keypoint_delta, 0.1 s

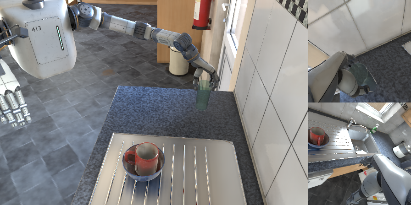R -370 416 521, 0 100 0, 63 0 -77, 96, tips 15 -12 123, 21 106 124, 4 106 125, -13 107 122, -28 104 102. L 220 596 892, 0 98 -22, -100 0 2, 57, tips 17 -11 125, 21 -82 125, 4 -84 125, -12 -77 121, -28 -79 109. Camera 706, 0 60 80, 100 0 0

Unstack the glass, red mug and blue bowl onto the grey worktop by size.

R500500500 L500502500486500501515500501t499510500i500489500m500489500r500487501l500489499
